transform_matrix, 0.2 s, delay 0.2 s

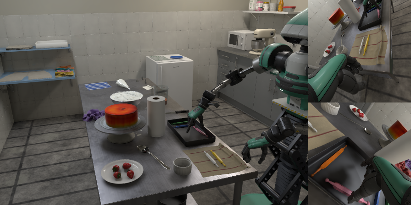R 524 -232 879, 0 0 -100, 99 15 0, 66, tips 15 -8 124, 15 102 125, 7 44 74, -10 40 66, -21 39 59. L 468 256 938, 1 0 -100, -60 80 0, 30, tips 15 -24 124, 21 -69 125, 4 -69 125, -13 -70 122, -27 -72 109. Base. Camera 1200 1125 1594, -28 -90 -34, -95 30 -1
right matrix: -0.147 0.989 -0.002 0.524 0.989 0.147 0.003 -0.232 0.003 -0.001 -1.000 0.879; gripper: 0.066; thumb: 0.015 -0.008 0.124; index: 0.015 0.102 0.125; middle: 0.007 0.044 0.074; ring: -0.010 0.040 0.066; little: -0.021 0.039 0.059
left matrix: -0.799 -0.601 0.006 0.468 -0.601 0.799 0.003 0.256 -0.006 -0.001 -1.000 0.938; gripper: 0.030; thumb: 0.015 -0.024 0.124; index: 0.021 -0.069 0.125; middle: 0.004 -0.069 0.125; ring: -0.013 -0.070 0.122; little: -0.027 -0.072 0.109
base: 0.000 0.000 0.000

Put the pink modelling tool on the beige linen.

right matrix: -0.147 0.989 0.000 0.527 0.989 0.147 0.003 -0.233 0.003 0.000 -1.000 0.867; thumb: 0.015 -0.009 0.124; middle: 0.007 0.044 0.073; little: -0.022 0.039 0.060
left matrix: -0.799 -0.601 0.005 0.467 -0.601 0.799 0.003 0.256 -0.006 -0.001 -1.000 0.938; middle: 0.004 -0.070 0.125
